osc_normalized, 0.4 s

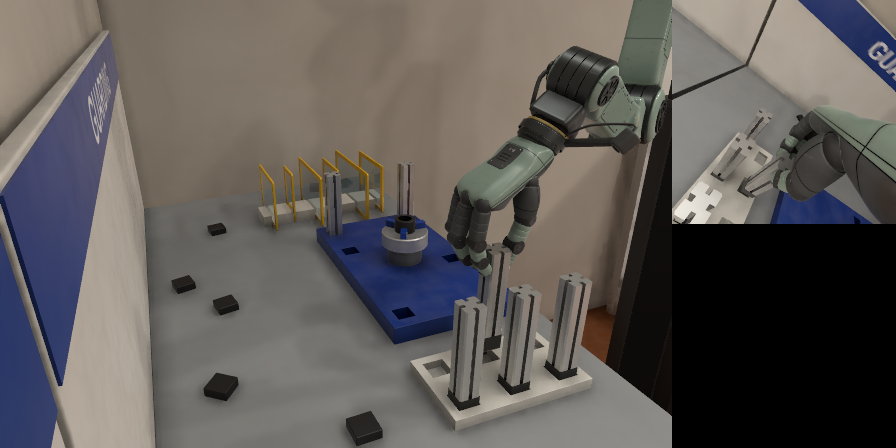R 549 290 182, 0 0 -100, 100 10 0, 17, tips 19 38 148, 26 74 150, 5 74 150, -16 69 146. Base. Camera 900 873 532, -20 -89 -41, -97 23 -4

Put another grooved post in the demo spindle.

[0.000, 0.001, 0.011, 0.000, 0.000, 0.000, 0.95, 0.000, 0.000, 0.000, 0.000, 0.000, 0.000, 0.000, 0.000, 0.000, 0.000, 0.000, 0.000, 0.000, 0.000, 0.000]
